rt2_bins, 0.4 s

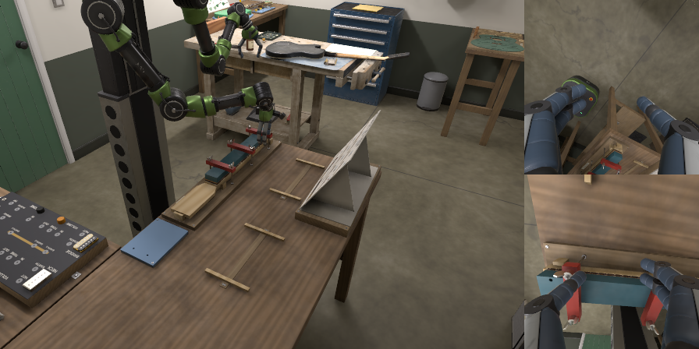R 452 198 981, -1 -1 -100, 21 -98 1, 76, tips 0 -45 146, 12 48 147, -12 48 146. L 79 701 1147, 0 0 -100, 87 50 0, 71, tips 0 45 145, 12 -43 146, -12 -44 146. Base. Camera 1129 -1088 1787, -39 72 -57, 88 48 2

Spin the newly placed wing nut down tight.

0 121 131 128 128 128 128 93 128 125 128 128 128 128 128 128 128 128 128 128 128 128 128 111 128 128 128 128 128 128 128 128 128 128 128 128
